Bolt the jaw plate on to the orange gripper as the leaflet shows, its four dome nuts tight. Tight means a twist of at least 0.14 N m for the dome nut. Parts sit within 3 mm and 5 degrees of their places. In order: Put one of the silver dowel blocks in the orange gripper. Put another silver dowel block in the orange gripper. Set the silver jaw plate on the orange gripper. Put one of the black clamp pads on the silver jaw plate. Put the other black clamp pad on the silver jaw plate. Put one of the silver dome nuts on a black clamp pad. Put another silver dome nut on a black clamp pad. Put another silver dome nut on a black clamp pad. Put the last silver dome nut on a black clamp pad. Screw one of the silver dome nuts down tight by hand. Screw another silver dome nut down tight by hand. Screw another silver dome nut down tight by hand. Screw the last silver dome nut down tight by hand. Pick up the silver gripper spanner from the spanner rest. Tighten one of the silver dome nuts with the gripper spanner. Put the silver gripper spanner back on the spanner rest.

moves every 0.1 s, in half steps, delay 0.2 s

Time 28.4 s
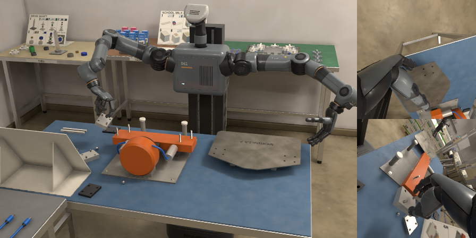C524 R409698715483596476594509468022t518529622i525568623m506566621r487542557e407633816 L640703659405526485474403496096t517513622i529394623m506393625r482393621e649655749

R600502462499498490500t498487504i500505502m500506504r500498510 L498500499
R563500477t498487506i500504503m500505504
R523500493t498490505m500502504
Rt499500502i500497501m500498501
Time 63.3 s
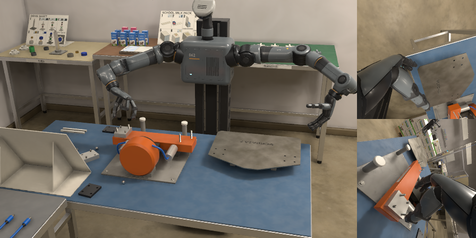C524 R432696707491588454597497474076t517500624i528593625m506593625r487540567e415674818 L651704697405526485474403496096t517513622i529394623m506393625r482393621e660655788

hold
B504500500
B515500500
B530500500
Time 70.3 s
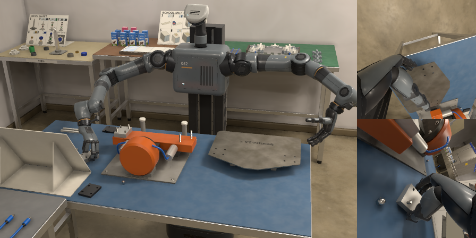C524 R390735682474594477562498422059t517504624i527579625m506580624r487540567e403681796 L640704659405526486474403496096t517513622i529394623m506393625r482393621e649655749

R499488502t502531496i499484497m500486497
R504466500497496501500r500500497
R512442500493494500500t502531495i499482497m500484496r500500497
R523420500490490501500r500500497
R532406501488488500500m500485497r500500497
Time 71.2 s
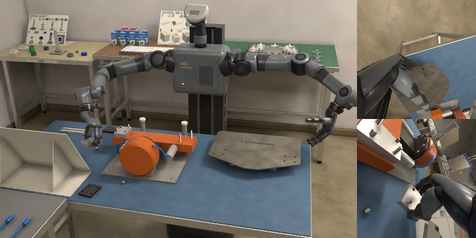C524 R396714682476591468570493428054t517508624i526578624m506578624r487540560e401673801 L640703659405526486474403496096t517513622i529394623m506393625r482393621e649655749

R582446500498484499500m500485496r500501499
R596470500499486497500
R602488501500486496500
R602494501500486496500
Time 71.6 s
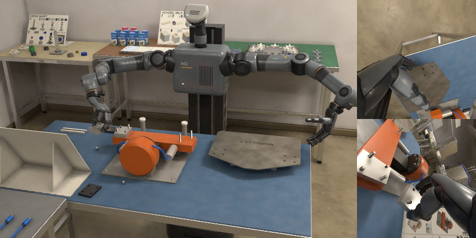C524 R410698682480590462577491437054t516508624i526578624m506578624r487542557e400668801 L640704659405526486474403496096t517513622i529394623m506393625r482393621e649655749

R604498502500484496500
R604498502499484495500
R604498502499486495500
R607496502499486495500e506516466
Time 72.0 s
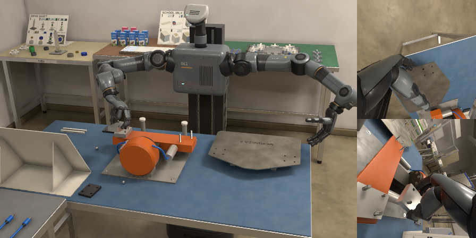C524 R432697682486591461583489446054t516508624i526578624m506578624r487542557e401670798 L640704659405526486474403496096t517513622i529394623m506393625r482393621e649655749

R604498502500486496500e508514460
R602498501500486496500
R604498502502486497500
R604496502504486498500
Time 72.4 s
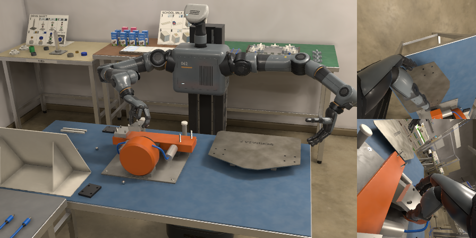C524 R455697682493591459588486455054t516508624i526578624m506578624r487542557e402674790 L640703659405526486474403496096t517513622i529394623m506393625r482393621e649655749

R604496502504486500500
R605496501503486502500
R605498501503488507500
R604498502505488510500
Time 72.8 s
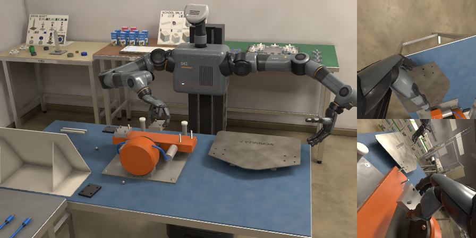C524 R477697682499592462592486464054t516508624i526578624m506578624r487542557e406678777 L640704659405526486474403496096t517513622i529394623m506393625r482393621e649655749

R592498502505490510500
R578502503504492512500
R546510502502494508500
R520514503501496503500
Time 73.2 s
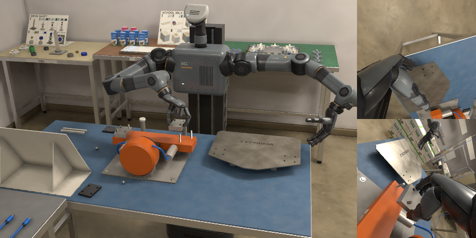C524 R499697681496594465596494471054t516508624i526578625m506578624r487542557e414680760 L640704659405526485474403496096t517513622i529394623m506393625r482393621e649655749

R503510502
R499504502500500500500
hold
R500498500
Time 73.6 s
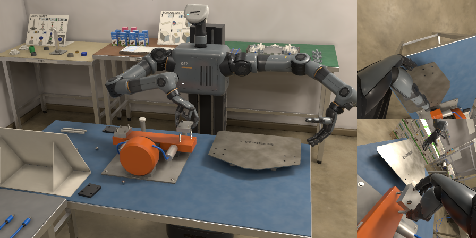C524 R505700682493594466597498474054t516508624i526578625m506578624r487542557e418680755 L640704659405526486474403496096t517513622i529394623m506393625r482393621e649655749

hold
hold
hold
R502506501
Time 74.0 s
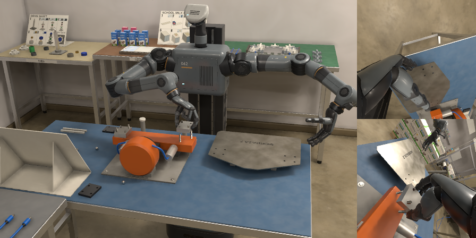C524 R505700681493594467597498474054t516508624i526578625m506578624r487542557e418680755 L640704659405526486474403496096t517513622i529394623m506393625r482393621e649655749

R503514502
R503516502498498499500
R502512501
R500510500
R499508502
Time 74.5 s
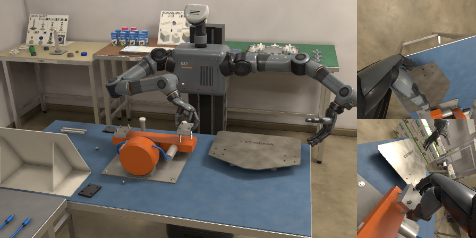C524 R506703681493594466597498474054t516508624i526578625m506578624r487542557e418682756 L640704659405526486474403496096t517513622i529394623m506393625r482393621e649655749

R501508503
R501510503
hold
Rt505532495i499484498r500501499
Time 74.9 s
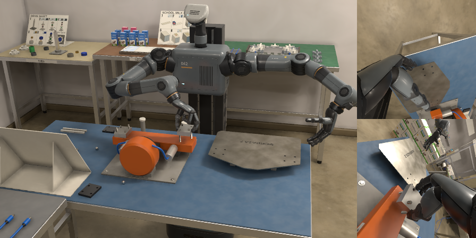C524 R506704681493594465597497475054t516508624i526578624m506578624r487542557e418682757 L640704659405526486474403496096t517513622i529394623m506393625r482393621e649655749

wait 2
R500504500
R500500500
R499500497
R500502496
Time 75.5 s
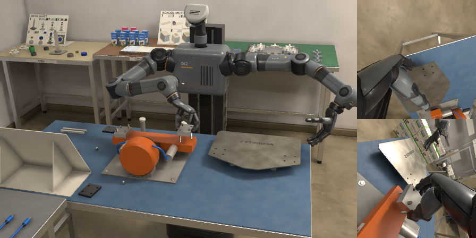C524 R506704681493594465597497475054t516507624i526578625m506578624r486543556e418683756 L640704659405526486474403496096t517513622i529394623m506393625r482393621e649655749

R501504498
R504504500
R504504505
R503504507
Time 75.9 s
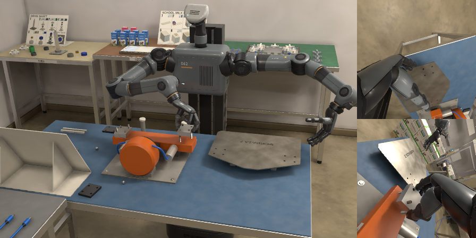C524 R506704681493594466597498475054t517507624i526578625m506578624r486543556e419682756 L640703659405526486474403496096t517513622i529394623m506393625r482393621e649655749

R499504506
R496504507
R493504503
R493506500
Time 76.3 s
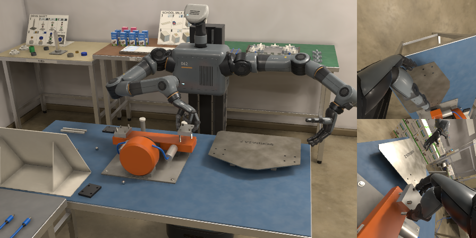C524 R506704682493594465597497475054t516508624i526578625m506578624r486543556e419683756 L640704659405526486474403496096t517513622i529394623m506393625r482393621e649655749

R493506496
R497500493
R501496498
R503496499
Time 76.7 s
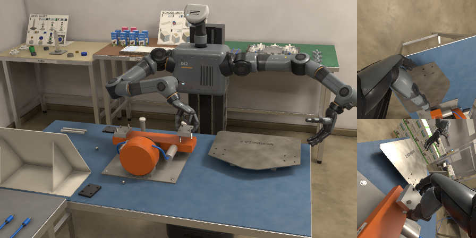C524 R505705682494594466597498475054t517508624i526578625m506578624r486543556e418683757 L640704659405526486474403496096t517513622i529394623m506393625r482393621e649655749

R503500499
R501502498
hold
hold
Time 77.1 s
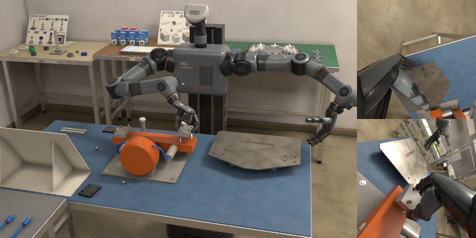C524 R506705682493594466597498475054t518508624i526578625m506578624r486543556e418683757 L640703659405526486474403496096t517513622i529394623m506393625r482393621e649655749

hold
R500508500
R500518500
R500526500
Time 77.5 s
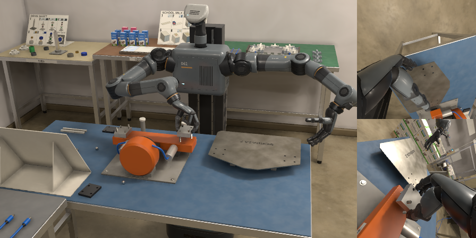C524 R506706682493594466597498475054t518507624i526578625m506578624r486543556e418683757 L640703659405526486474403496096t517513622i529394623m506393625r482393621e649655749

R500528500
R500530500
R500526500
R500518500t501532495i499483497
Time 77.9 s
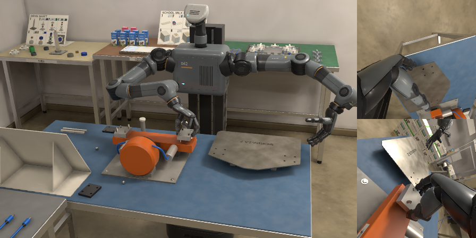C524 R505711682493594466597498475054t518508624i526578625m506578624r486543556e419685758 L640703659405526486474403496096t517513622i529394623m506393625r482393621e649655749

R500510500
R500504500
hold
hold
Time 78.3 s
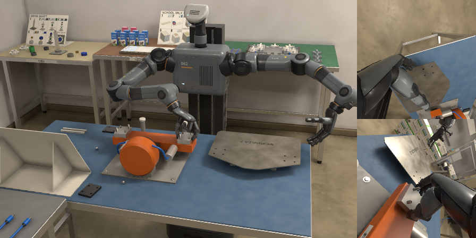C524 R506715682493594465597497475054t517508624i526578625m506578624r486543556e419687759 L640703659405526486474403496096t517513622i529394623m506393625r482393621e649655749

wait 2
R500506500t501516499i499492499m500492498
Rt501500500i500499500m500499500
Rt500499500i500501500m500501500
R498504499t500499500i500502500m500502500
Rt500499500i500503500m500502500
Rt500499500i500504500m500503500
Rt500494500i501513500m500510500r500498504
Ri501515499m500511500r500497506
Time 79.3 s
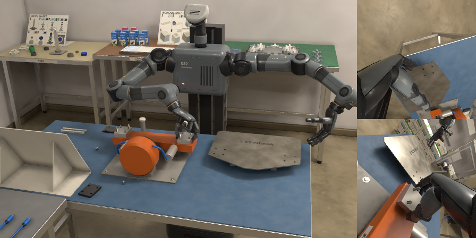C524 R506715681494594465597497475059t516504623i527579625m506580625r486543556e419687759 L640704659405526486474403496096t517513622i529394623m506393625r482393621e649655749

Rt500497500i501509499r500498507
Rt500502500i500502500r500499506
R500490500i500498500r500500504
R500470500r500500503
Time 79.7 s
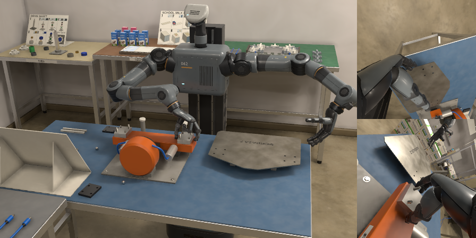C524 R506715681493594466597498475077t516499623i528594624m506591625r487540562e419687759 L640704659405526486474403496096t517513622i529394623m506393625r482393621e649655749

R500448500i500499500
R500432500
R498428499
R498432499
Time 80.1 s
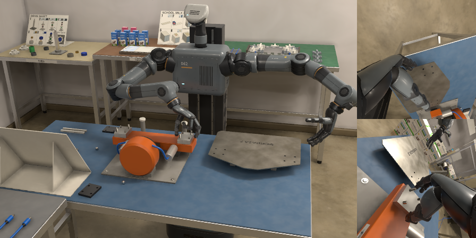C524 R506709681493594466597497475074t516501623i528592624m506592624r487540566e419685758 L640704659405526486474403496096t517513622i529394623m506393625r482393621e649655749

R499446497
R498466499
R500480500
hold
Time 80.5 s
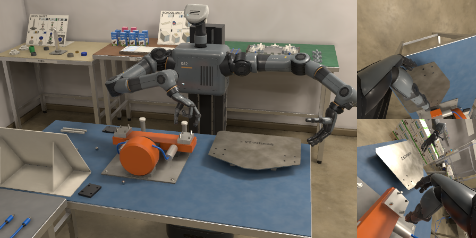C524 R506695681493594466597498475074t516501623i528592625m506592624r487540567e419679754 L640704659405526486474403496096t517513622i529394623m506393625r482393621e649655749

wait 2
Ri500501500m500501500
Rt500497500i500504500m500503500r500499505
Rt500492500i501506501m500508501r500503526
Rt501488499i501511499m500512500r498529550
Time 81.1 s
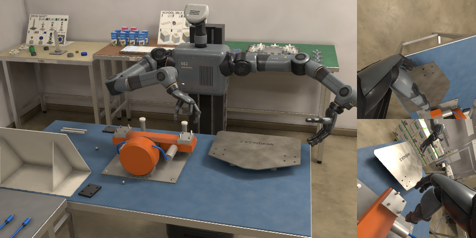C524 R506693681493594466597498475074t516501623i528592625m506592624r487540567e419677754 L640704659405526486474403496096t517513622i529394623m506393625r482393621e649655749

Rt501489498i501507499m500512499r496557547
Ri501506498m500507499r495557525
Rr497539504
Rr498517498
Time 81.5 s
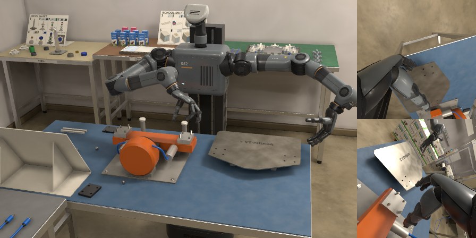C524 R506693681493594466597498475096t517490623i529603624m506604625r486566618e419677754 L640704659405526486474403496096t517513622i529394623m506393625r482393621e649655749

Ri500501500r499508498
hold
hold
hold
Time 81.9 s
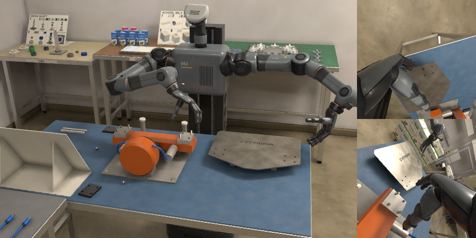C524 R506693681493594466597497475096t517487622i529606623m506606624r482606621e419677754 L640704659405526486474403496096t517513622i529394623m506393625r482393621e649655749

R500496496498500499500
R503490490492502498500
R506480483487504494500e497494501
R509472477482506491500e497494501
R511462470476508490500e501498498
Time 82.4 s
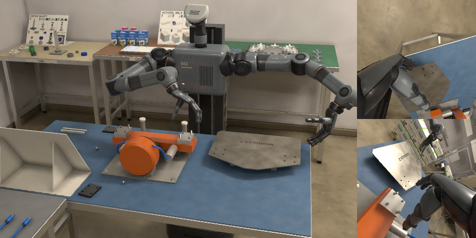C524 R506692680494593464597496474096t517487622i529606623m506606624r482607621e419678754 L640704659405526486474403496096t517513622i529394623m506393625r482393621e649655749

R514452466471506487500e499502502
R515440464464506483500e498500503
R517434464460504481500e494500506
R520434468456500480500e494496506
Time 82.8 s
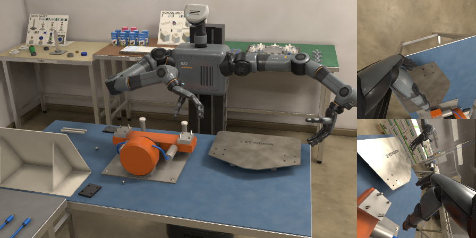C524 R508684674499586449595484472096t517487622i529606623m506606624r482607621e419677753 L640703659405526486474403496096t517513622i529394623m506393625r482393621e649655749

R522438476454496479500e493494508
R526440488453488481500e488492512
R533436499449480488500e491488506
R540428508440472499500e496482500
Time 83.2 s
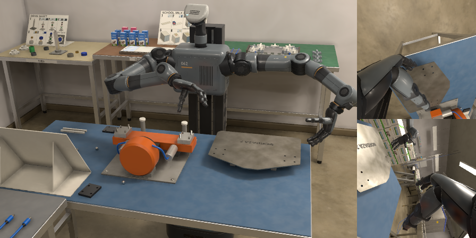C524 R513669666509565425591463479096t517487622i529606623m506607624r482607621e417676755 L640704659405526486474403496096t517513622i529394623m506393625r482393621e649655749

R550424518429466513500e501474491
R557426530420464524500e504468486
R564438548418460532500e505464484
R567456567421456538500
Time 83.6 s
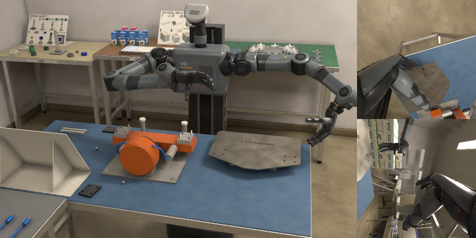C524 R522652667526528408591462514096t517487622i529606623m506607624r482607621e416671755 L640704659405526486474403496096t517513622i529394623m506393625r482393621e649655749

R567478578425454543500
R561504581429452548500e509468485 Le500500500
R550534579431452556500e513472482
R535564566439456561500e511470486 Le500500500
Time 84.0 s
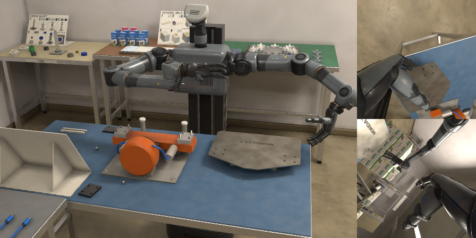C524 R537641680552486416585507551096t517487622i529606623m506607624r482607621e417664751 L640704659405526486474403496096t517513622i529394623m506393625r482393621e649655749

R520582552445462563500e510470487 Le500498500
R504588540455470559500e509482489
R492586528465480554500e505494491
R482580515471488548500e506502494
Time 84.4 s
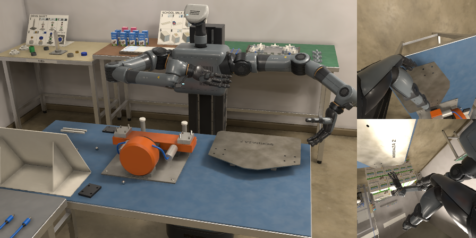C524 R546653696582483445551565556096t517487622i529606623m506607624r482607621e419658749 L640704659405526486474403496096t517513622i529394623m506393625r482393621e649655749

R477574503473494544500e505506496 Le500500500
R474568493475498541500e505504496
R471562487477502538500e504508498 Le500504500
R469550479478504533500e504508498
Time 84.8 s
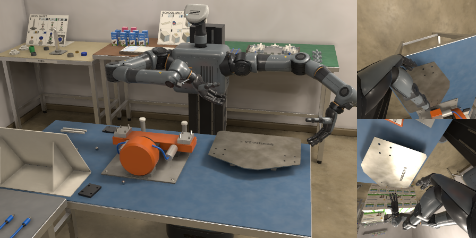C524 R543671700589504455517590541096t517487622i529606623m506607624r482607621e420658748 L640703659405526486474403496096t517513622i529394623m506393625r482393621e649655749

R468542476480506530500e504504498
R470534477483506527500e505504496
R472526476485508524500e502504497
R479518478487508518500e505500496
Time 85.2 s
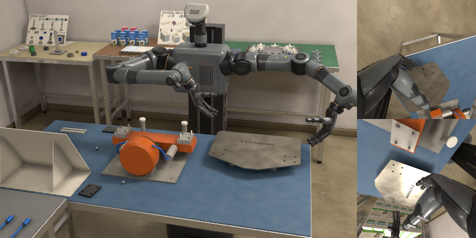C524 R537684695585518451494597525096t517487622i529606623m506607624r482607621e420660748 L640704659405526486474403496096t517513622i529394623m506393625r482393621e649655749

R483514482490506513500e504502498
R486508489494504510500e504502498
R491504495
R497502498499502502500
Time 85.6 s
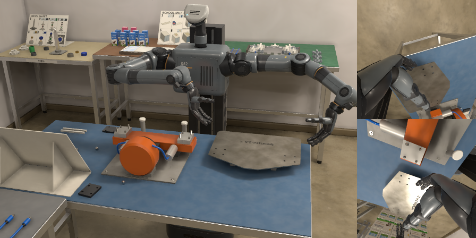C524 R531689691580525445481597516096t517487622i529606623m506607624r482607621e421661747 L640704659405526486474403496096t517513622i529394623m506393625r482393621e649655749

hold
hold
hold
hold
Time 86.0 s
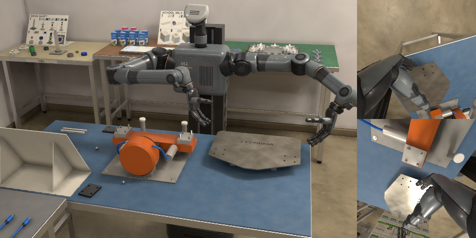C524 R530689690578526444479597515096t517487622i529606623m506607624r482607621e421661747 L640704659405526486474403496096t517513622i529394623m506393625r482393621e649655749

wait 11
R499510502t500510502i499493501m500496500r500496500 L499508502t500498501i500502501m500503500r500503500
R499522502t500515502i499487501m500491500r501491500 L500516504t500492502i499508501m500508500r501508500
R501528503t500517501i499485501m500487500r501487500 L499522506t500489501i499511501m500512500r501512500
R501528503t500513500i499487500m500487500r501487500 L500520504t500489501i499512500m500512500r501512500
R499532502t500512500i499487500m500487500r501487500 L500522504t500488500i499511500m500512500r501512500
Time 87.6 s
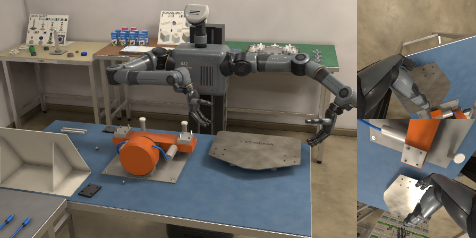C524 R530692690578526444479597515088t517495623i528598624m506602624r482603621e421662747 L640705659405526486474403496096t517510623i529398625m506397625r482397621e649656749

R499540502t500514500i499488500m500488500r501487500 L500524504t500488500i499512500m500512500r501512500
R498544503t500514500i499488500m500488500r501488500 L500530504t500489500i499512500m500512500r501512500
R498546503t500505500i499493500m500488500r501488500 L501534503500498500500t500489500i499512500m500512500r501512500
R500548504t500502500i500495500m500489500r501490500 L501536503t500490500i499511500m500512500r501512500
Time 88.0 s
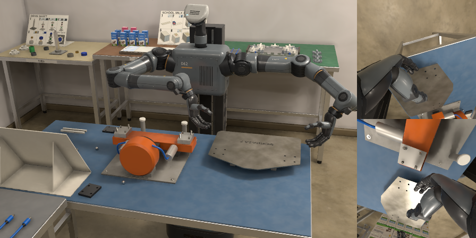C524 R530699690578526443479597515054t517512624i527581625m506585624r484585621e421665748 L640710660404526486474403496065t517494624i527413625m506413625r484413621e649658750

R501546503t500501500i500496500m500495500r500495500 L499534502t500491500i500505500m500505500r500505500
R499548502t500502500m500497500r500497500 L499534502t500497500i500504500m500505500r500504500
R499546502t500503500 L499532502t500495499i500505499
R499544502t500503500i500498500 L499530502t500499500i500502500m500502500
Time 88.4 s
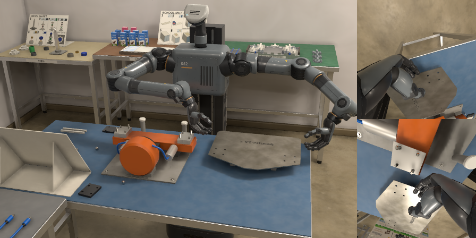C524 R530709690578526443479597515037t517519624i526573625m506572624r485573621e421670749 L640718661405526485475403496039t517482624i526427625m506426625r485427621e649662750

R499542502t500501500i500500501 L499528502t500498500i500502500m500501500
R499538502t500503500i500498500m500499500 L500524500t500491498i500505499m500503499
R499534502t499501500i500501500m500500501 L502524501t500499500i500499500m500501500
R499530502 L500520500m500499500
